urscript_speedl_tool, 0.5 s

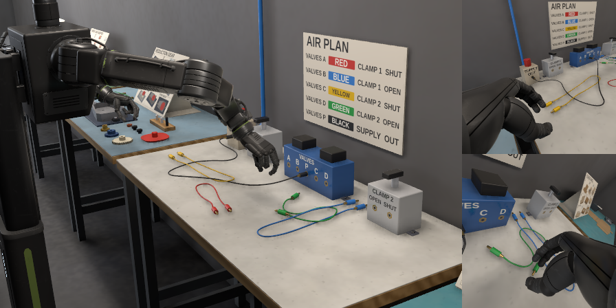R 74 575 1566, 9 99 13, 80 0 -60, 25, tips 12 20 104, 20 58 105, 6 58 105, -8 34 55, -18 33 50. L -396 537 2070, 32 80 -50, -93 18 -31, 24, tips 13 -21 104, 20 -58 105, 6 -58 105, -8 -34 55, -18 -33 50. Base. Camera 688, -1 32 95, 100 5 0

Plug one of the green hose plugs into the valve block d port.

speedl(in_tool([0.000, 0.005, 0.003, 0.00, 0.00, 0.00]), a=5) # right
rq_move(178) # right
set_thumb([0.000, 0.000, 0.000]) # right
set_index([0.000, 0.000, 0.000]) # right
set_middle([0.000, 0.000, 0.000]) # right
set_ring([0.000, 0.000, 0.000]) # right
set_little([0.000, 0.000, 0.000]) # right
speedl(in_tool([0.003, -0.003, 0.002, 0.00, 0.00, 0.00]), a=5) # left
rq_move(178) # left
set_thumb([0.000, 0.000, 0.000]) # left
set_index([0.000, 0.000, 0.000]) # left
set_middle([0.000, 0.000, 0.000]) # left
set_ring([0.000, 0.000, 0.000]) # left
set_little([0.000, 0.000, 0.000]) # left
set_base([0.001, 0.001, -0.002])
